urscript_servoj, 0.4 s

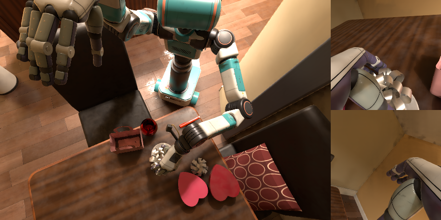R joints 142 -2 -22 41 23 -86 13, 682 -55 601, 64 9 -76, 76 11 64, 93, tips 15 -10 122, 21 103 119, 4 105 123, -13 105 119, -28 101 98. L joints 88 35 -51 88 62 -72 50, 727 94 67, 2 -43 -90, -100 3 -4, 92, tips 15 9 122, 21 -96 121, 4 -99 123, -13 -97 119, -28 -92 103. Torso joints 140. Camera 792 126 839, -35 -10 -93, -34 94 3
servoj([2.4748, -0.0277, -0.3831, 0.7243, 0.3950, -1.4927, 0.2311]) # right
rq_move(0) # right
set_thumb([0.015, -0.010, 0.122]) # right
set_index([0.021, 0.103, 0.119]) # right
set_middle([0.004, 0.105, 0.123]) # right
set_ring([-0.013, 0.105, 0.119]) # right
set_little([-0.028, 0.101, 0.098]) # right
servoj([1.5391, 0.6076, -0.8873, 1.5443, 1.0812, -1.2559, 0.8687]) # left
rq_move(4) # left
set_thumb([0.015, 0.009, 0.122]) # left
set_index([0.021, -0.096, 0.121]) # left
set_middle([0.004, -0.099, 0.123]) # left
set_ring([-0.013, -0.097, 0.119]) # left
set_little([-0.028, -0.092, 0.103]) # left
set_torso([0.140])

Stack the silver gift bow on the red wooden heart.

servoj([2.4826, -0.0293, -0.3829, 0.7155, 0.3951, -1.4902, 0.2292]) # right
servoj([1.5091, 0.6652, -0.8896, 1.6276, 1.1050, -1.2362, 0.8997]) # left
rq_move(44) # left
set_thumb([0.014, 0.000, 0.124]) # left
set_index([0.021, -0.094, 0.122]) # left
set_middle([0.004, -0.094, 0.124]) # left
set_ring([-0.013, -0.096, 0.120]) # left
set_torso([0.139])
